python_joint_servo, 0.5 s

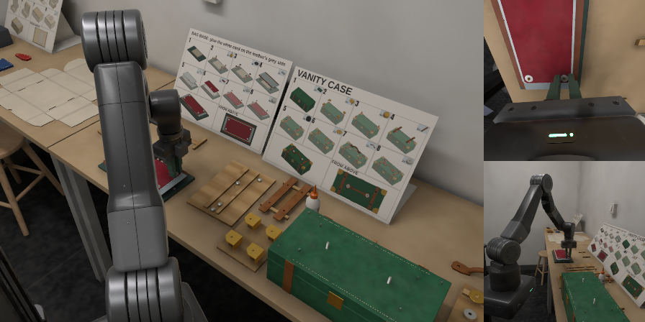R joints -72 46 85 0 48 135, 281 469 39, 0 0 -100, 89 46 0, 15. Torso joints 426. Base. Camera 9 -428 834, 37 68 -64, 88 -48 0
arm.servo_j([-1.257, 0.808, 1.489, -0.002, 0.840, 2.351])
arm.gripper.move(0.015)
torso.move(0.426)
base.move(0.000, 0.000, 0.000)

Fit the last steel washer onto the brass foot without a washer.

arm.servo_j([-1.257, 0.808, 1.489, -0.002, 0.841, 2.351])
arm.gripper.move(0.030)
